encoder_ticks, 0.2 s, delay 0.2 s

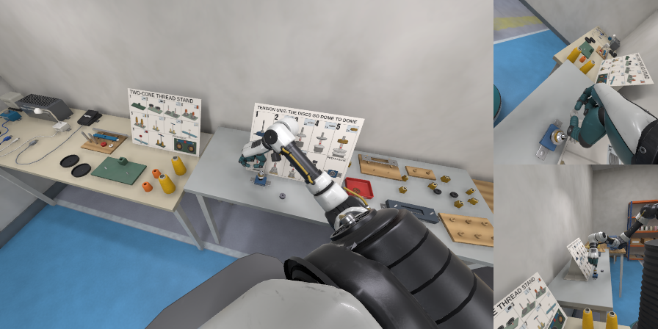R joints 9 36 107 61 -82 -34, 448 -314 103, 0 0 -100, 67 74 0, 6, tips 18 32 107, 18 60 109, 6 45 64, -10 42 58, -22 41 52. Torso joints 440. Base. Head -32 50. Camera 57 -46 688, 54 -34 -77, -53 -85 0
2155,2463,3265,2738,1110,1662,6,18,32,107,18,60,109,6,45,64,-10,42,58,-22,41,52,440,0,0,2048,1683,2617

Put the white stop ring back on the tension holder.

2102,2567,3266,2830,1185,1653,0,17,35,105,19,56,106,6,45,64,-10,42,58,-21,40,53,440,0,0,2048,1683,2617
